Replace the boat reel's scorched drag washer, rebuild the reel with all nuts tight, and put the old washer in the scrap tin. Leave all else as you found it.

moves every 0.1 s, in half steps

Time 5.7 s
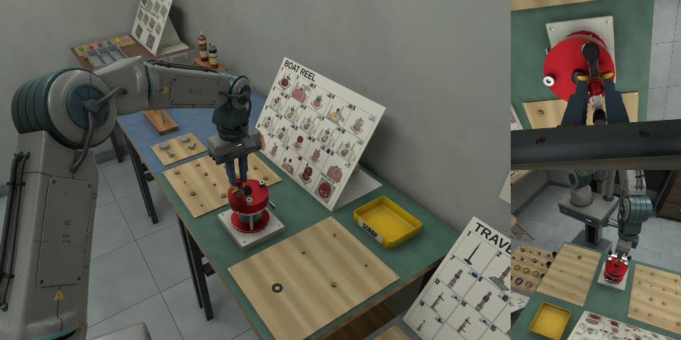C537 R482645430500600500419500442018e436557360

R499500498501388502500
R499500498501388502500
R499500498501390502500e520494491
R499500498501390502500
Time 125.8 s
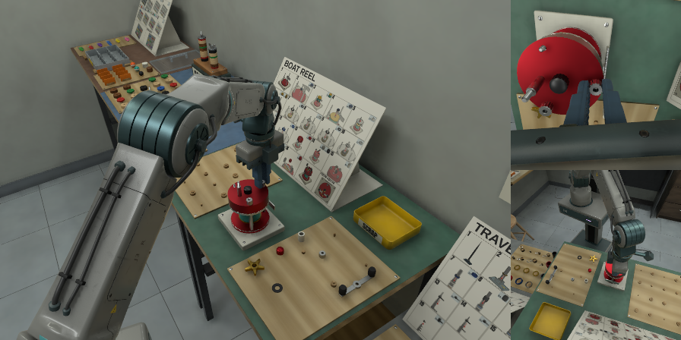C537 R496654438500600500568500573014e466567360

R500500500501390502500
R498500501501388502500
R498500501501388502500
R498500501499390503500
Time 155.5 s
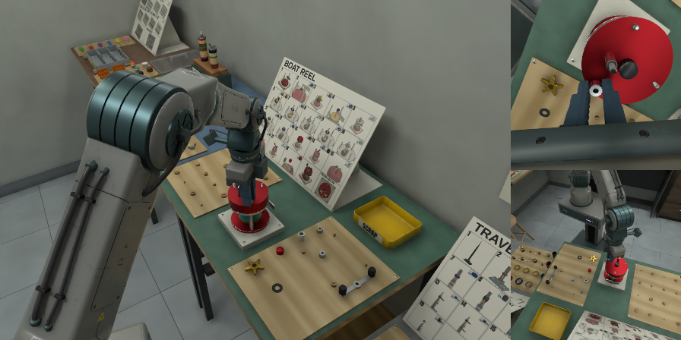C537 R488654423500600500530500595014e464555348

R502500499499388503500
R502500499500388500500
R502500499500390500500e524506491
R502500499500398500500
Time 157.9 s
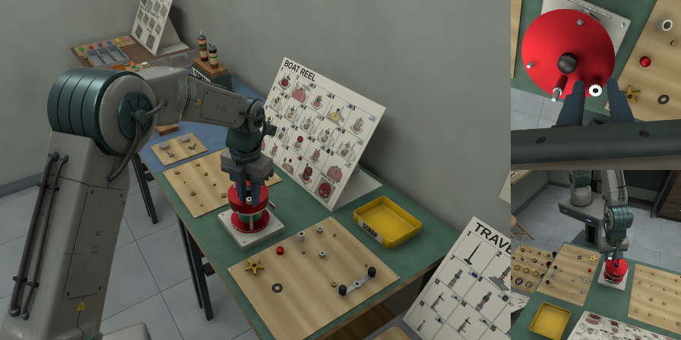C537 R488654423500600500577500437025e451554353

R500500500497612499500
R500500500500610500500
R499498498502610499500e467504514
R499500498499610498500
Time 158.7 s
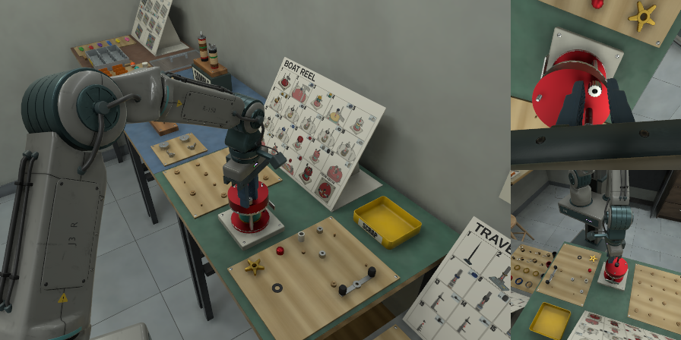C537 R488654422500600500436500423025e439557359

R501500502499566498500
R500500500500526500500
hold
R499500498500500500500
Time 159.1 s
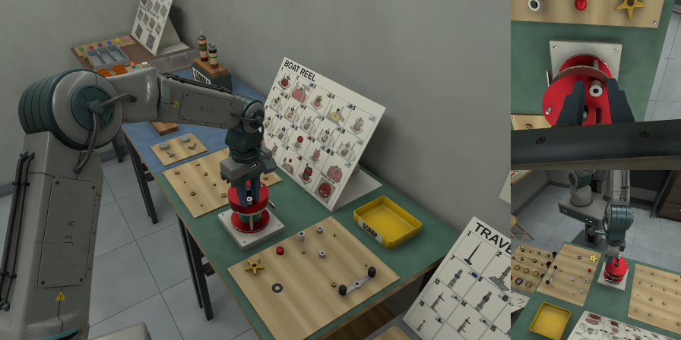C537 R488654423500600500422500437025e437558360

hold
hold
R500500500500500500475
hold
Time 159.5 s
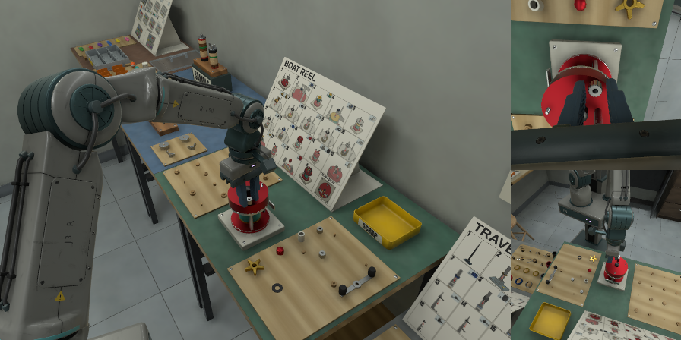C537 R488654423500600500422500437014e437557360

hold
hold
R499500498500492500500
R499500498500458500500
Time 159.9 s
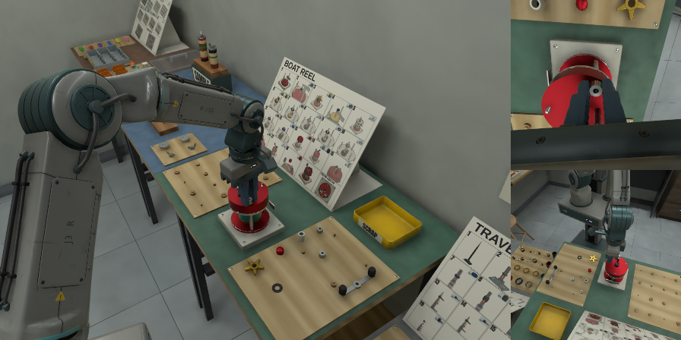C537 R488654423500600500425500434014e437557360

R499500498500418500500
R499500498501396502500
R499500498501390502500
R499500498501390502500
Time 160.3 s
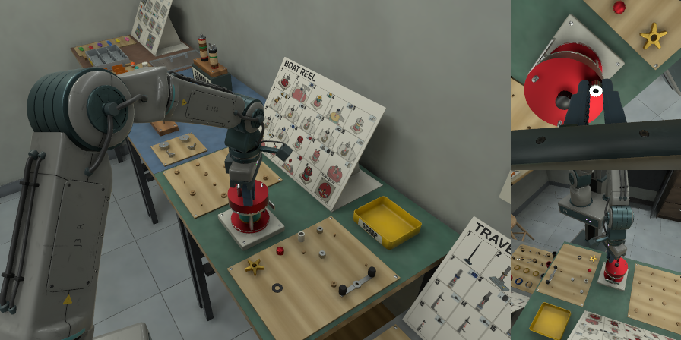C537 R488654423500600500487500401014e442556358

R499500498499392503500e523494489
R499500498499392503500
R499500498500390500500
R499500498500390500500
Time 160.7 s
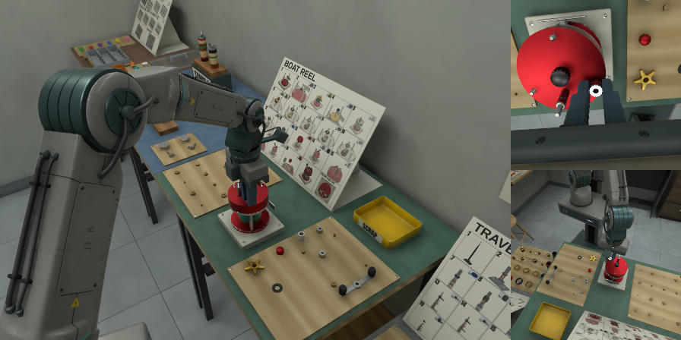C537 R488654423500600500559500420014e448554355

R499500498501392502500
R499500498499392503500
R499500498499392503500
R499500498501392502500
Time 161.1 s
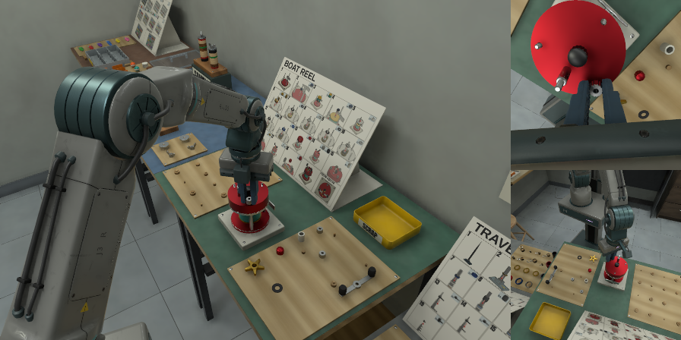C537 R488654423500600500599500483014e453554352

R499498498501392502500
R499500498501392502500
R499500498501392502500e522502490
R499498498501392502500
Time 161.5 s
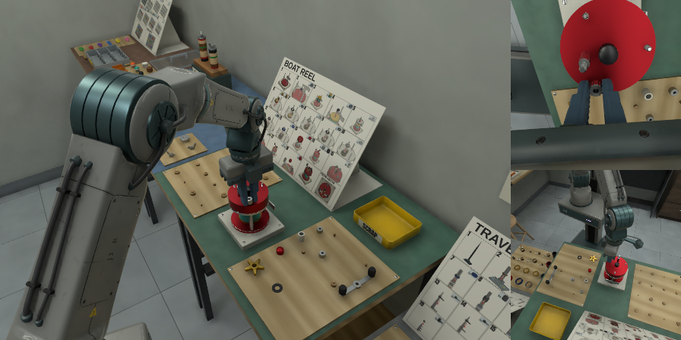C537 R488654423500600500583500556014e459554350

R499498498498392501500
R499498498498392501500
R499498498501392502500
R499498498501392502500
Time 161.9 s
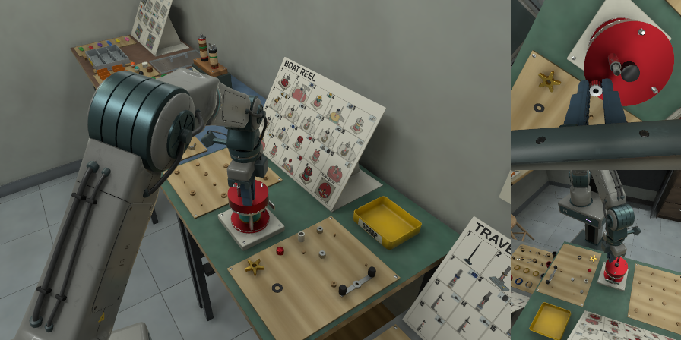C537 R488653423500600500521500598014e464555348

R502496499501392502500
R502494499500392500500
R500492500500392500500
R500490500500392500500
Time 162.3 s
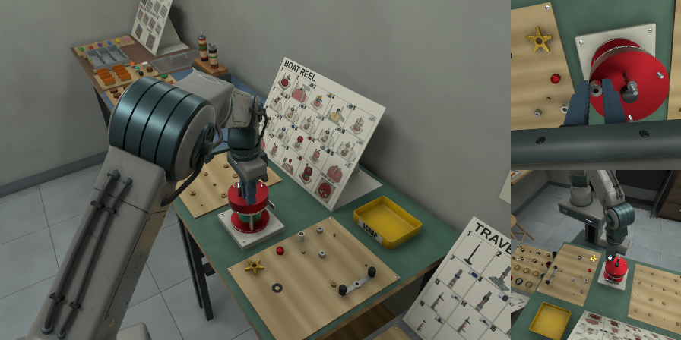C537 R488652423500600500447500585014e470556345

R500488500501400502500
R502492499501434502500
hold
hold
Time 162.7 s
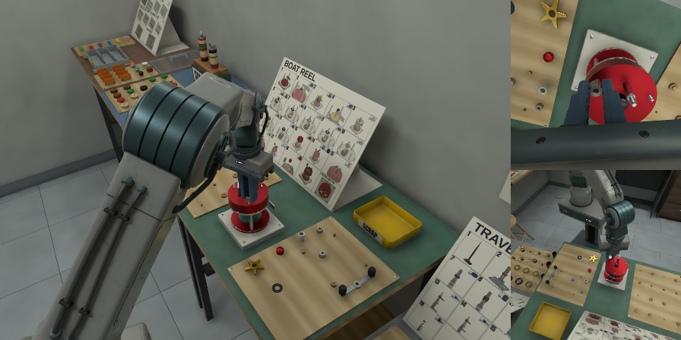C537 R488651422500600500419500559014e474557343

hold
R506490493500518500500e488490497
R514482482500540500500
R526488470500570500500
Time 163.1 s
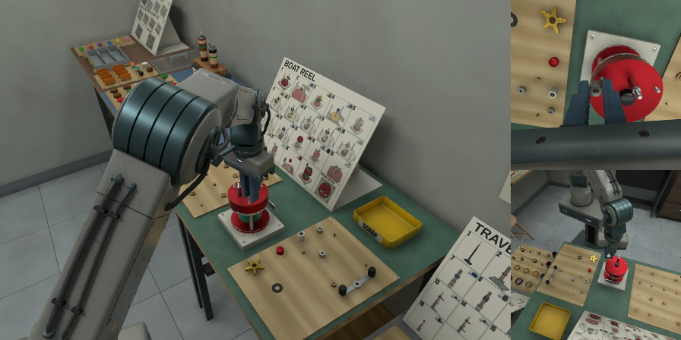C537 R490649420500600500431499573014e472555342

R537506461499592498500
R542524458497604499500
R539536457497606499500
R541546456499606498500
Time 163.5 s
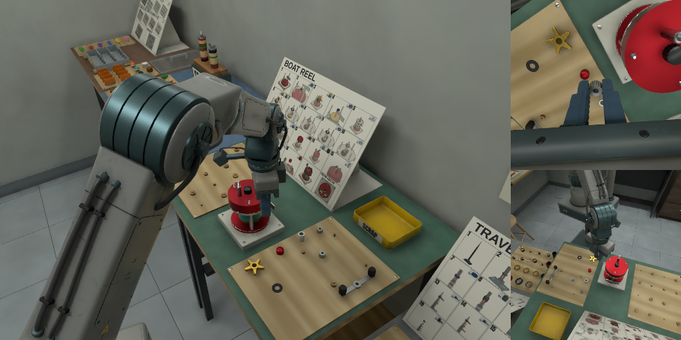C537 R498654412500600499497501600014e470553340

R540548454499606498500
R539548455500606500500
R539548457500604500500
R535546461499592498500
